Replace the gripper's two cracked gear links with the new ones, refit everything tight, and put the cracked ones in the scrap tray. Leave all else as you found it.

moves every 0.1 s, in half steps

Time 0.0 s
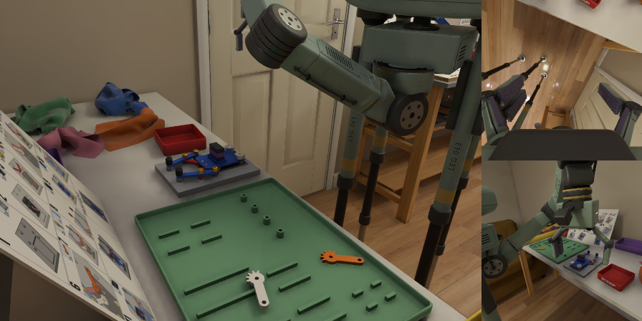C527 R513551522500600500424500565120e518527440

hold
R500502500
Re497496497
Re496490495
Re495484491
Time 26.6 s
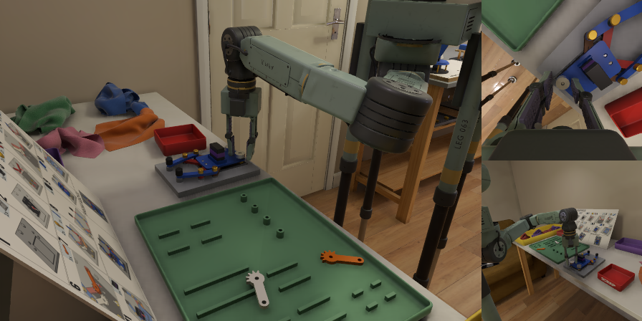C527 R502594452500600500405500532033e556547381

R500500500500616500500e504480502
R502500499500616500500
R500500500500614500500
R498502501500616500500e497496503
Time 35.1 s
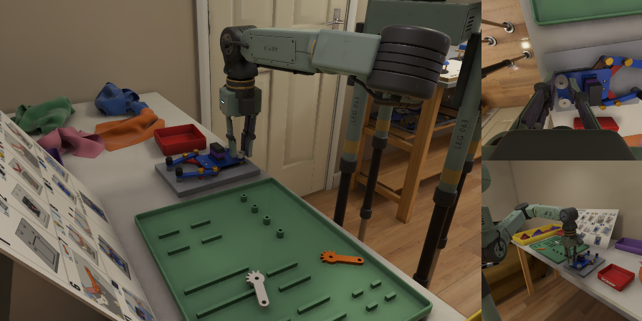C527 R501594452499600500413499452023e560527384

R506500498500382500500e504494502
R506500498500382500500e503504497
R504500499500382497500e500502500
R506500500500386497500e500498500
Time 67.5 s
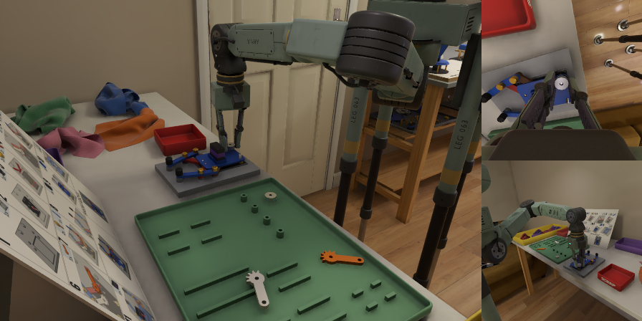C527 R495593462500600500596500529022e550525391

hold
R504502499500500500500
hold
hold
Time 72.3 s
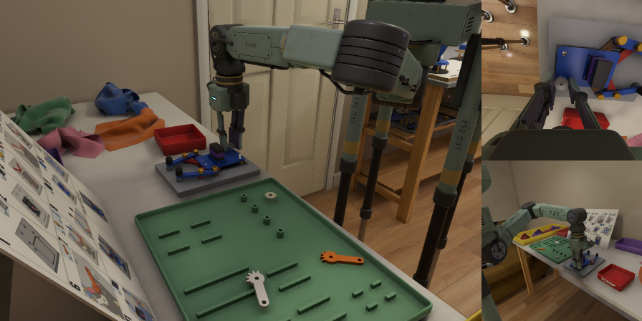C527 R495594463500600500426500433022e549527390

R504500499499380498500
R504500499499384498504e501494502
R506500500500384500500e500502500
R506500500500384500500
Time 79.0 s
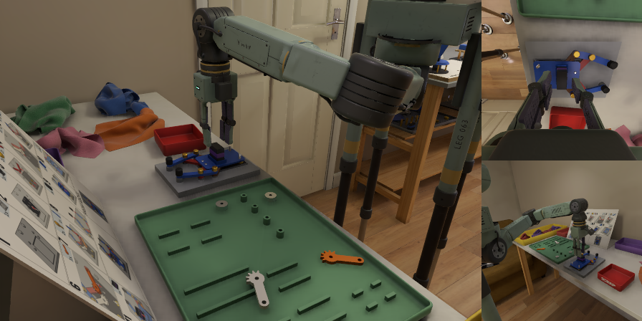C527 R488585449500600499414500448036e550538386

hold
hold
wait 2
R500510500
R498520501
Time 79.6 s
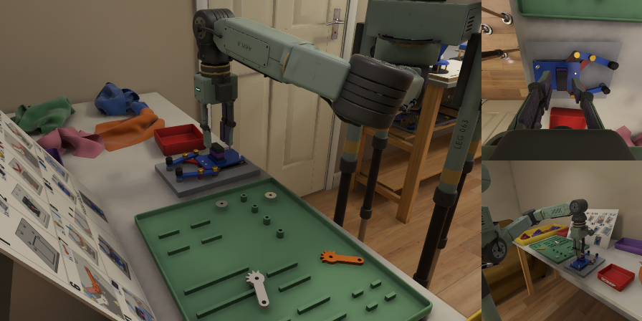C527 R488586449500600499414500449036e550539386

R500526503
R500528503
R501528502
R503526500
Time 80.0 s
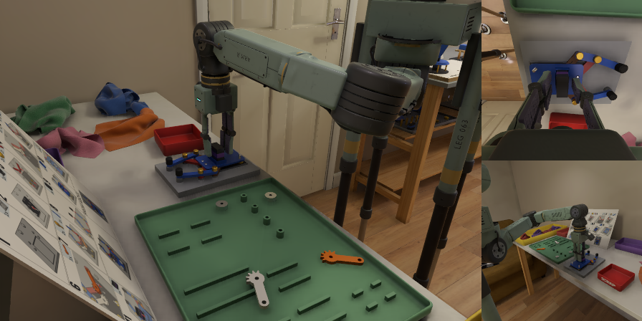C527 R488592450500600499414500449036e550541385

R501522502
R500518500
R500514500
R500508500
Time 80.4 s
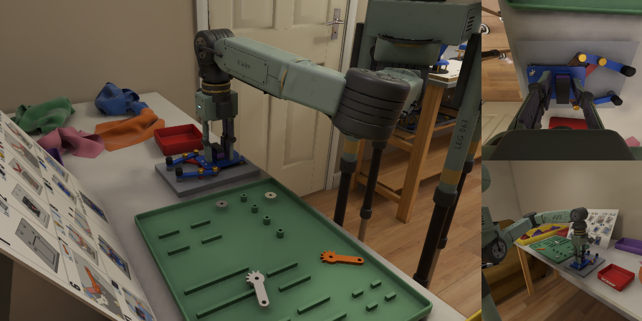C527 R488595450500600499414500449036e550543385

R500504500
hold
R500500500500502500482
hold
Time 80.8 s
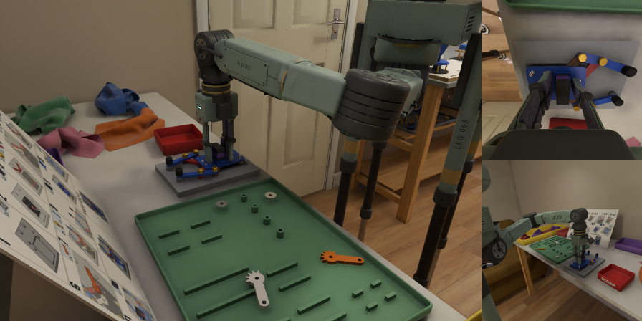C527 R488596450500600499414500449032e550543385

R499500498
hold
hold
hold
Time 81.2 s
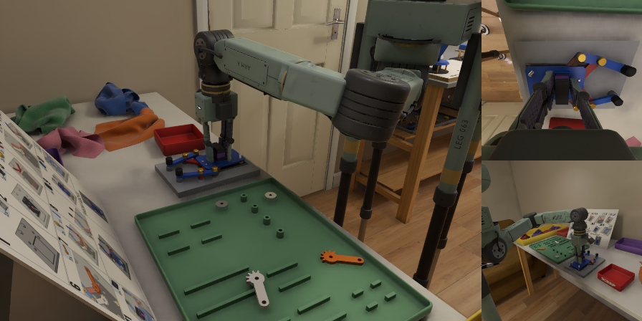C527 R488596450500600499414500449026e550544385

hold
hold
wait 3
R500496500
R500490500
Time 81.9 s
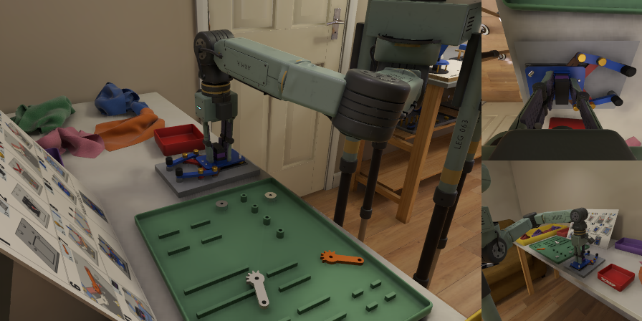C527 R488595450500600499414500449026e550543385

R500484500
R500480500
R500478500
R500478500
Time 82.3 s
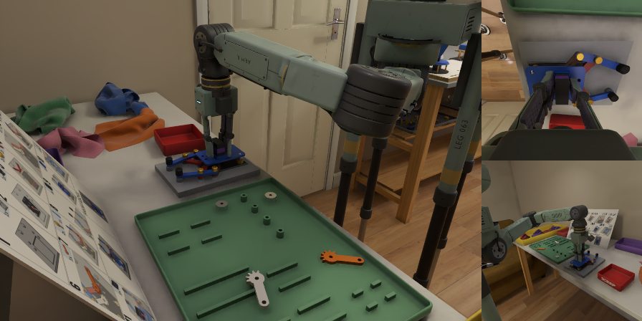C527 R488592449500600499414500449026e550542385

R500482500
R499488498
hold
hold
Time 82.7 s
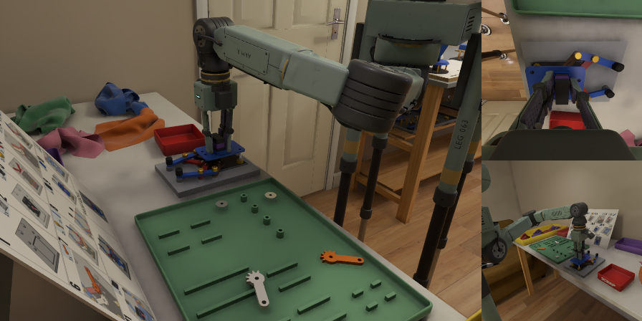C527 R488589449500600499414500449026e550540386

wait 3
R502498496502502499500
R505498488502510499500
R511496467500524500500
R516494446500540500500
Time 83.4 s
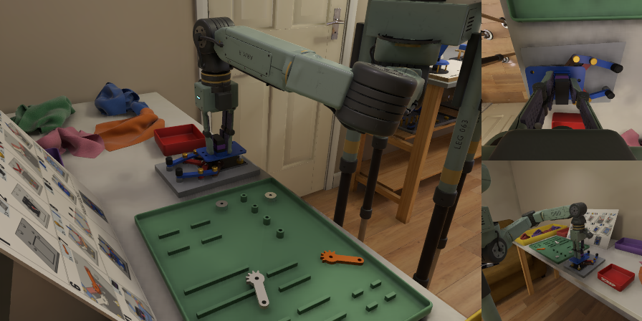C527 R489589446500600500410500456026e552541384

R522490419501558502500e567496470
R525486404500570500500e579494468
R527488394500576500500e585482473
R527492394500576500500e578490480
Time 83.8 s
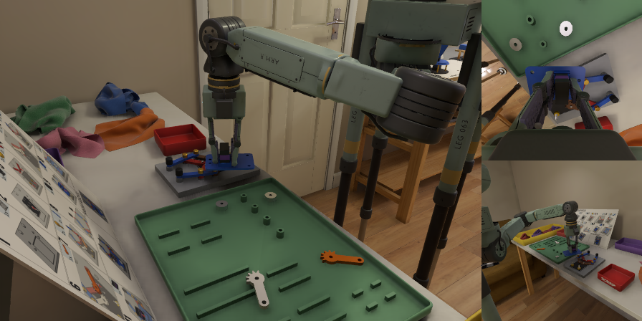C527 R493587428500600501400500502026e568541378

R527494391499578498500e578490483
R527498394500578500500e572490488
R526508393500580500500e569506488
R525522395498576501500e555526489
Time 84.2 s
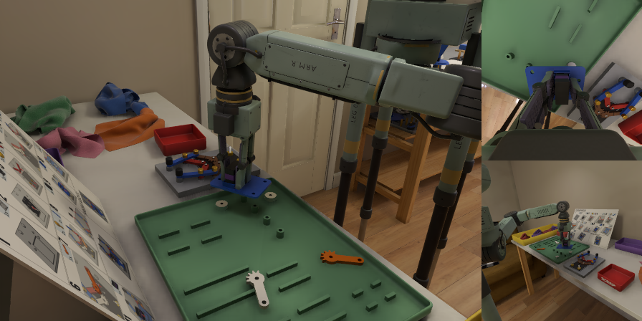C527 R499587405500600501416499554026e583540375

R525540401497572500500
R521550415497560500500
R515550439499544498500
R510544462500526500500
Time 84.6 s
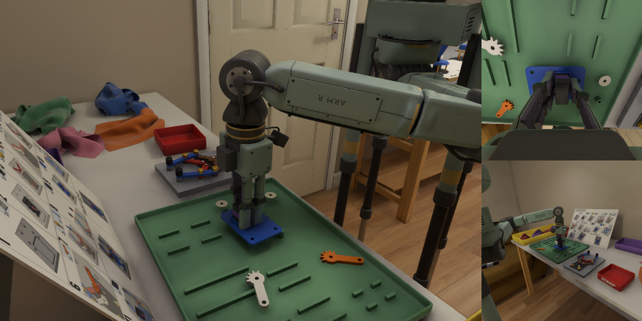C527 R503596387500600501447500585026e592548373

R502530487498512501500
R500518497498504501514
R501508502500502500508
R500500500500500500500
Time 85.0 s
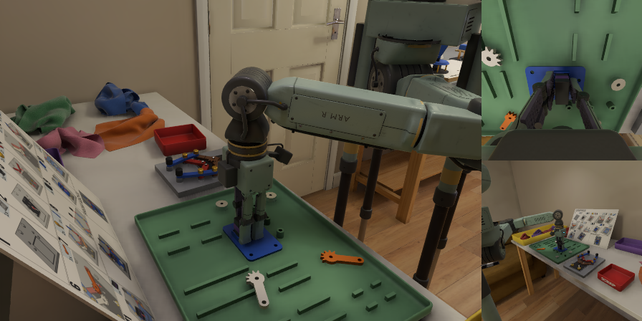C527 R504601385500600500452499588026e593551373

hold
R498498501
hold
hold
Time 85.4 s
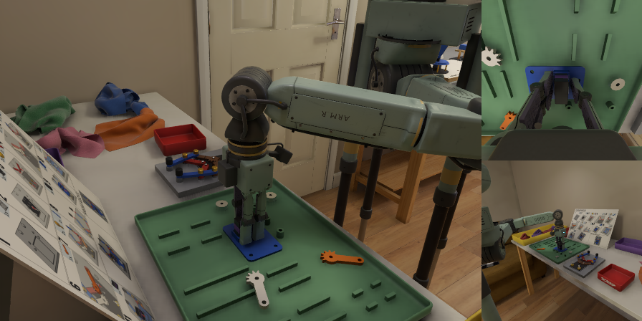C527 R504601386500600500452500587035e593551373

hold
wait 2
R500496500
R500486500
R498466501
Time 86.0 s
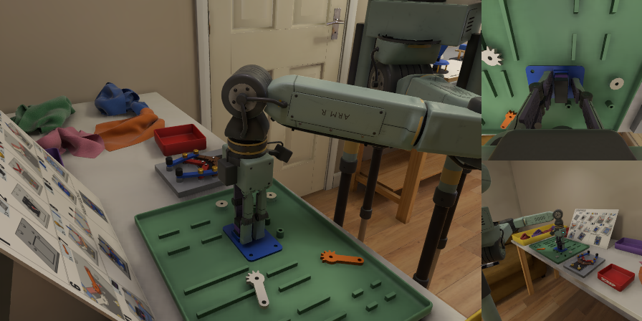C527 R504600386500600500452500587034e593550373

R497450503
R495444510
R490450519500502500492e484460506
R480468541500504500500e474462507
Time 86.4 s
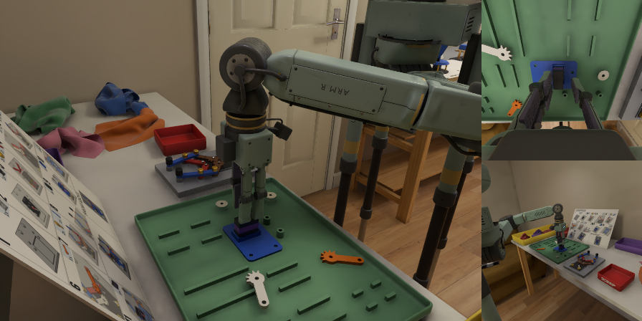C527 R503589388500600500452500588033e591544374

R472484562500506500500e460478506
R465496581500508500500
R460502594500510500500
R459502599500510500500
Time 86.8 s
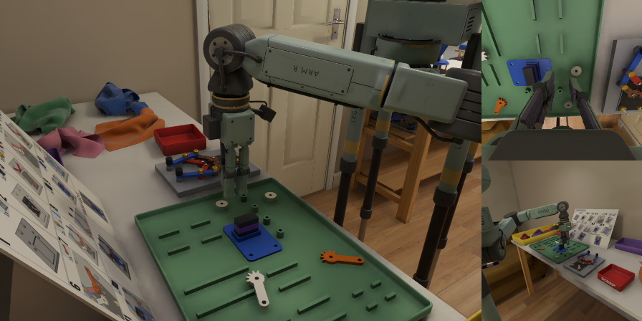C527 R496587403500600500457500590026e580540375

R458500598502508499500
R458496598502508499500
R460496597500510500500
R466504586501508502500
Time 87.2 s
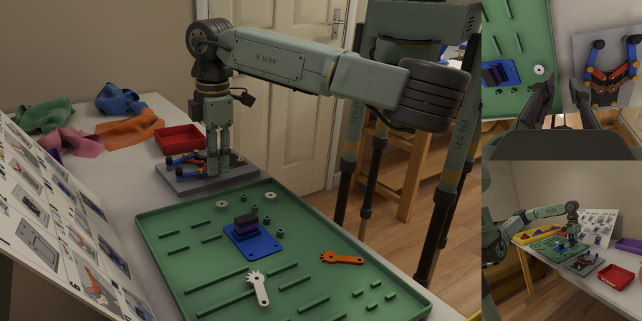C527 R487587424501600500463501593026e565538379

R473514569501506502500
R481520546501504502500
R491520526
R498516510
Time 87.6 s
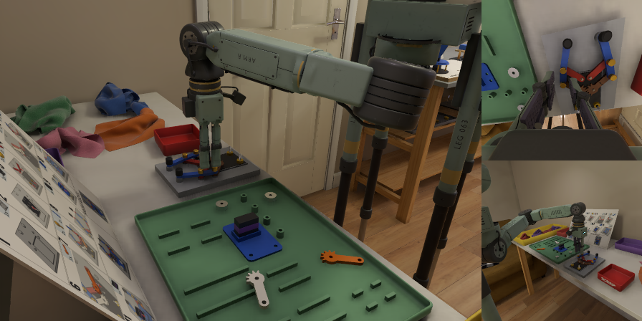C527 R483590434500600500466500594026e557538383

R498508501
R499504498
hold
hold
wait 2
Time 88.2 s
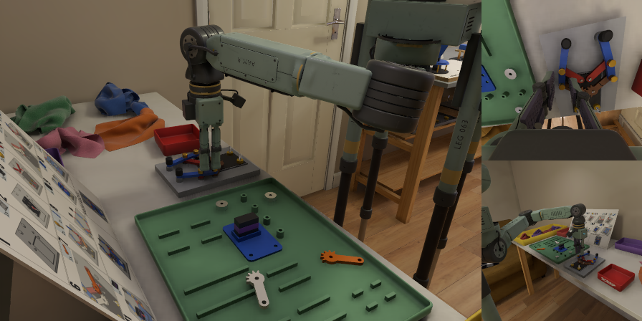C527 R483591434500600500466500594026e557539382

R500504500
R500510500
R500514500
R500516500
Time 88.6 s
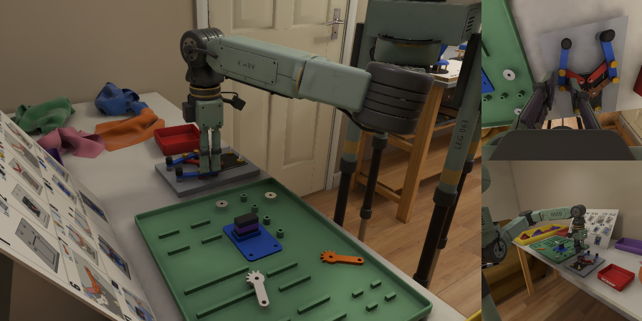C527 R483593434500600500466500594026e557540382

R500516500
R498516501
R498512501
R500508500
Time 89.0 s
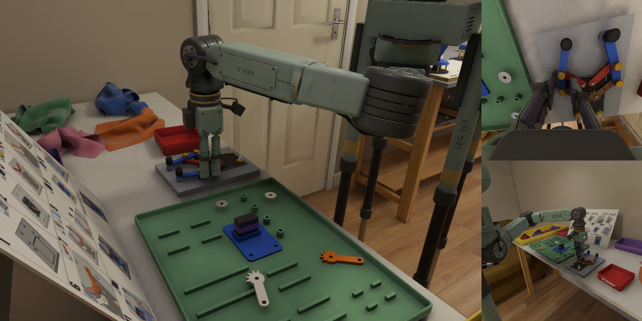C527 R483596435500600500465500594026e556542382

R500504500
hold
hold
R500500500500500500485
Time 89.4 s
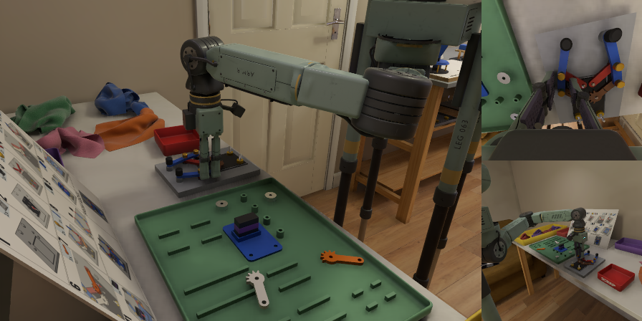C527 R483597435500600500466500594026e556542382

hold
R500502500
hold
hold
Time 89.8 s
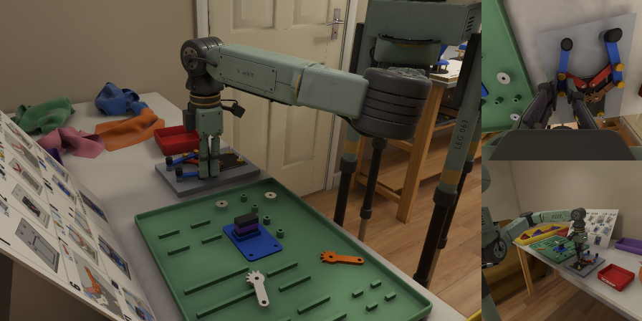C527 R483597435500600500465500594014e556542382

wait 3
R502496499
R502492499
R502486499
R499484498
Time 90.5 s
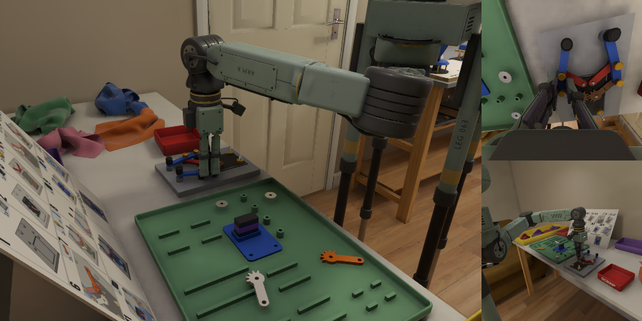C527 R483596434500600500466500594014e557541382

R499480498
R498480501
R500484503
R500490503
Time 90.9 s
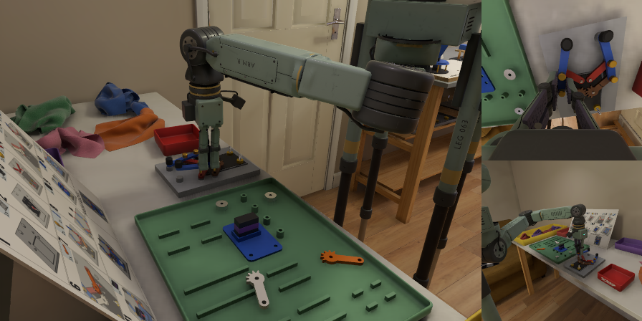C527 R483592435500600500465500594014e556539382

R500496500
hold
hold
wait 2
R503498497500496500500
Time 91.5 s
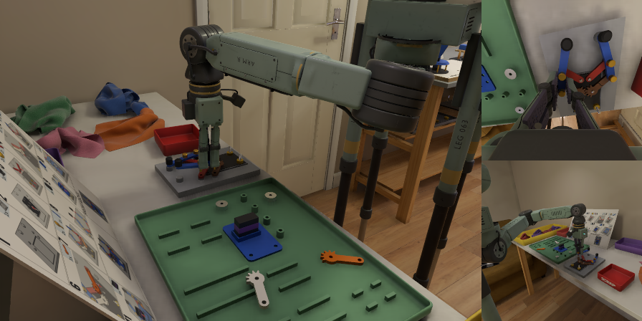C527 R483591434500600500465500594014e556539382

R510494494500488500500
R530492482500468500500
R550490469500444500500
R570490455500422500500
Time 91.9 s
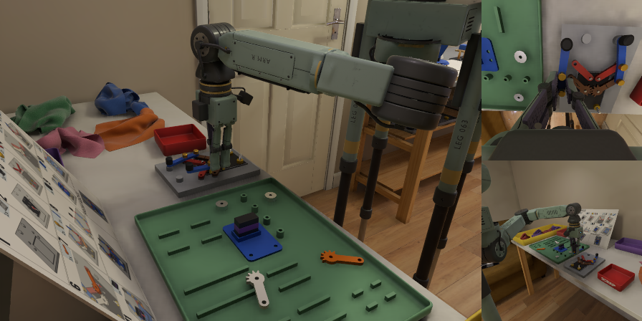C527 R490590430499600500439500580014e563537380

R583490446500406500500
R587492442502398499500
R591496437502394499500
R588506436502398499500
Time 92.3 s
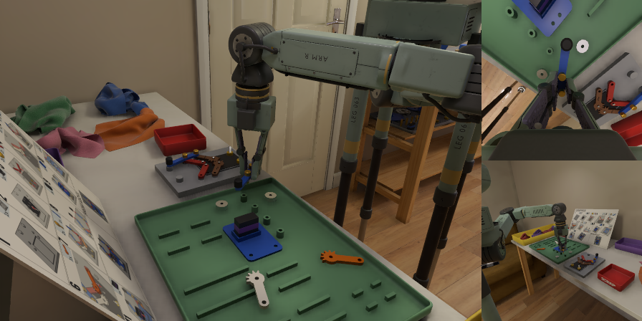C527 R508589417499600500402499520014e586533376

R581520440500404497500
R567538449500420497500
R549552462499442498500
R527554476500466500500
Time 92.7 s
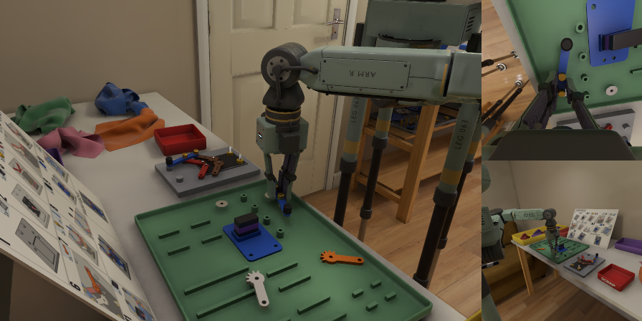C527 R521597408500600500405500469014e605532376

R511544488500486500500
R502526496
R500512497499500498513
R499504498
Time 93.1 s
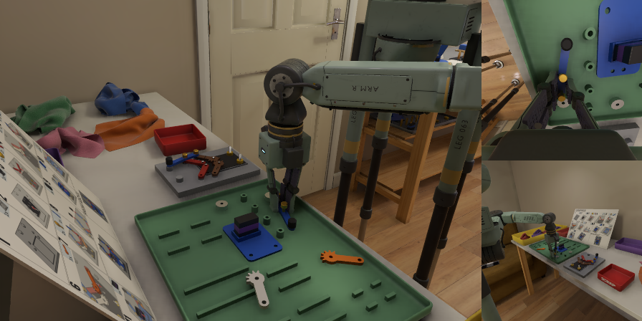C527 R522602407500600500406500466016e606535376

R499502498500500500500
hold
hold
hold
R500492500
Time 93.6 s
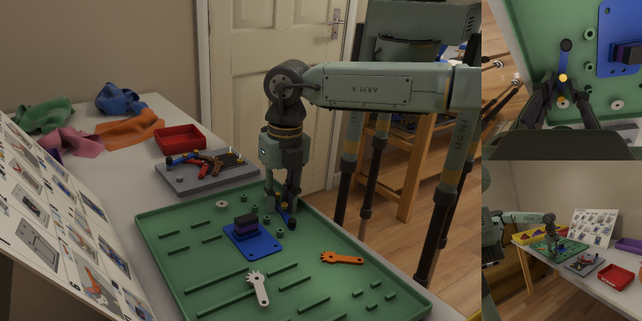C527 R522602407500600500406500466027e606535376

R502482499
R502464499
R498452501500502500491
R488452511500506500500
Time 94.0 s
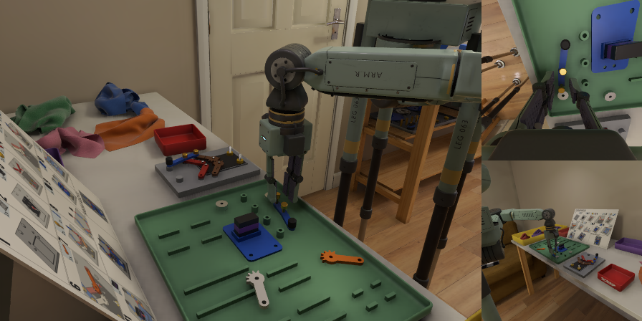C527 R521594407500600500406500467026e607532377

R474462522500510500500
R453478544500520500500
R434492561500526500500
R420500575500532500500
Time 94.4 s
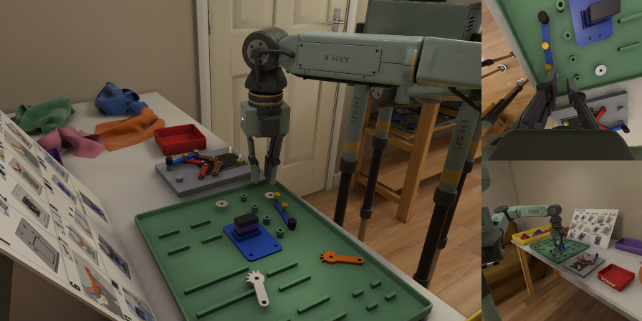C527 R511590417500600500402500481018e594529377

R421504577500532500500
R422502581500534500500
R425504576500534500500
R430506566501530502500
